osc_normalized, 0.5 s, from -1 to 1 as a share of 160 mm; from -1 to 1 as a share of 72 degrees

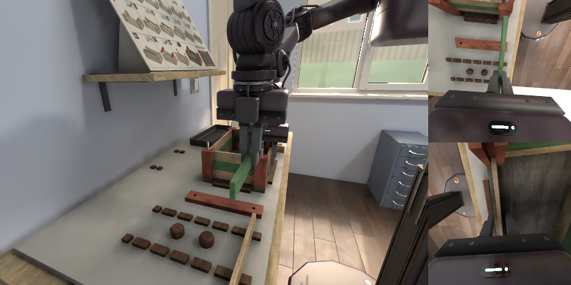R 366 119 48, 0 0 -100, 100 9 0, 26. L 346 376 170, 0 0 -100, -100 -8 0, 7. Camera 251 702 323, 43 -83 -34, -89 -45 -3

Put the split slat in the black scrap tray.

[-0.002, -0.004, -0.011, 0.000, 0.000, 0.000, 1.00, 0.000, 0.000, 0.000, 0.000, 0.000, 0.000, 1.00]
